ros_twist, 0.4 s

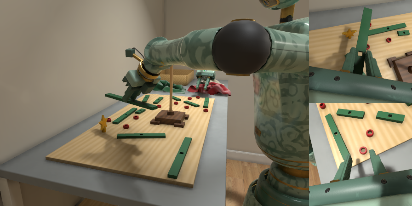R 326 -530 74, 29 62 -73, 90 -44 -1, 41. L 627 93 156, 54 -42 -73, -62 -78 -2, 23. Base. Camera 456 823 341, 11 -96 -26, -99 -12 0

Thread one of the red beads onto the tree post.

right_twist: {linear: {x: -0.009, y: -0.007, z: -0.013}, angular: {x: -0.01, y: 0.00, z: -0.02}}
right_gripper: {position: 0.041}
left_twist: {linear: {x: -0.061, y: -0.093, z: 0.100}, angular: {x: 0.00, y: 0.02, z: -0.68}}
left_gripper: {position: 0.000}
cmd_vel: {linear: {x: 0.000, y: 0.000}, angular: {z: 0.000}}
